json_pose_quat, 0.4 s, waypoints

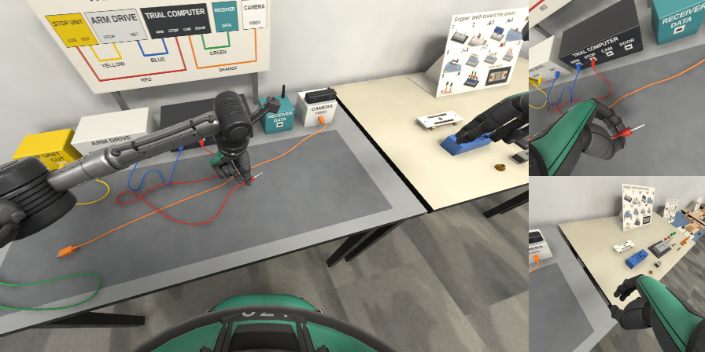R 420 -407 237, 5 32 -95, 68 -70 -20, 19, tips 17 49 121, 21 82 126, 4 83 125, -10 40 66, -21 39 59. L 420 50 97, -27 -29 -92, -68 -62 40, 6, tips 15 -36 124, 24 -58 126, 7 -57 125, -10 -42 56, -22 -41 51. Base. Head 0 49. Camera 115 0 527, 59 0 -80, 0 -100 0
{"right": {"position": [0.420, -0.407, 0.237], "rotation": [0.142, -0.918, -0.360, -0.081], "gripper": 0.019, "thumb": [0.017, 0.049, 0.121], "index": [0.021, 0.082, 0.126], "middle": [0.004, 0.083, 0.125], "ring": [-0.010, 0.040, 0.066], "little": [-0.021, 0.039, 0.059]}, "left": {"position": [0.420, 0.050, 0.097], "rotation": [0.191, 0.898, -0.391, -0.068], "gripper": 0.006, "thumb": [0.015, -0.036, 0.124], "index": [0.024, -0.058, 0.126], "middle": [0.007, -0.057, 0.125], "ring": [-0.010, -0.042, 0.056], "little": [-0.022, -0.041, 0.051]}, "base": [0.000, 0.000, 0.000], "head": [-0.001, 0.848]}

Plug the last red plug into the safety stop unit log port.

{"right": {"position": [0.419, -0.407, 0.237], "thumb": [0.016, 0.048, 0.121], "middle": [0.004, 0.083, 0.126], "ring": [-0.010, 0.040, 0.065], "little": [-0.022, 0.039, 0.059]}, "left": {"position": [0.438, 0.119, 0.097], "rotation": [0.322, 0.928, -0.174, -0.068], "gripper": 0.000, "thumb": [0.017, -0.054, 0.117], "index": [0.022, -0.047, 0.122], "middle": [0.005, -0.048, 0.121], "ring": [-0.010, -0.043, 0.056], "little": [-0.021, -0.041, 0.052]}, "head": [-0.002, 0.847]}
